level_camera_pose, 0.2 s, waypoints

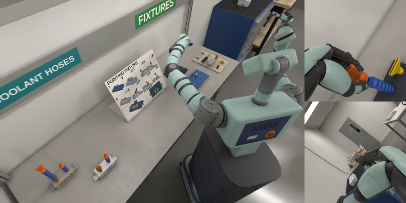R 725 466 1023, -29 -17 94, 95 8 30, 81, tips 13 -10 103, 18 89 104, 3 90 105. L 163 835 1119, 1 100 -1, 56 -2 -83, 14, tips 13 -26 104, 20 -53 105, 5 -52 105. Base. Camera 982, 0 78 63, 100 0 0
R681616506471483594595508530081t500500500i500500500m500500500 L541709530501600499556498417014t500500500i500500500m500500500 B500500500

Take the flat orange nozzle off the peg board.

R681617506471483594595508530081 L541709530501600499556499417000t502485495i499507498m500508497
